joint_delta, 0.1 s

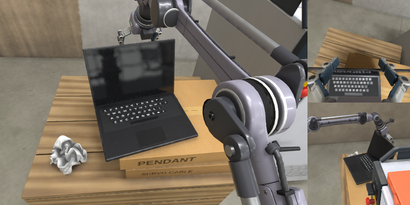R joints 34 59 91 2 58 -3, 655 -428 994, 46 -28 -84, -51 -86 0, 106. Camera 223 57 1368, 39 -57 -72, -77 -63 9

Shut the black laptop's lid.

R501490506498514505500
